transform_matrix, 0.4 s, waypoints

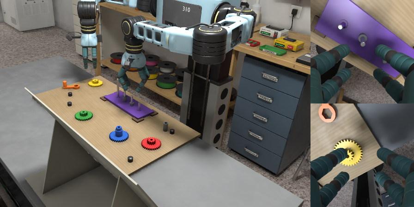R 354 -279 99, 0 1 -100, -55 -83 0, 37, tips 19 -26 131, 19 26 131, -19 26 131, -19 -27 131. L 352 5 99, 1 0 -100, 57 -83 0, 31, tips 19 24 131, 19 -23 131, -19 -23 131, -19 24 131. Base. Camera 1020 806 608, -61 -62 -49, -73 68 4
right matrix: 0.832 -0.554 -0.002 0.354 -0.554 -0.832 0.005 -0.279 -0.004 -0.003 -1.000 0.099; gripper: 0.037; thumb: 0.019 -0.026 0.131; index: 0.019 0.026 0.131; middle: -0.019 0.026 0.131; ring: -0.019 -0.027 0.131
left matrix: 0.825 0.565 0.006 0.352 0.565 -0.825 -0.001 0.005 0.004 0.004 -1.000 0.099; gripper: 0.031; thumb: 0.019 0.024 0.131; index: 0.019 -0.023 0.131; middle: -0.019 -0.023 0.131; ring: -0.019 0.024 0.131
base: 0.000 0.000 0.000

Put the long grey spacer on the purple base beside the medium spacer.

right matrix: 0.832 -0.554 -0.002 0.354 -0.554 -0.832 0.004 -0.277 -0.003 -0.002 -1.000 0.099; gripper: 0.036; ring: -0.019 -0.026 0.131
left matrix: 0.473 0.881 -0.004 0.369 0.881 -0.473 0.004 0.182 0.002 -0.006 -1.000 0.075; index: 0.019 -0.024 0.131
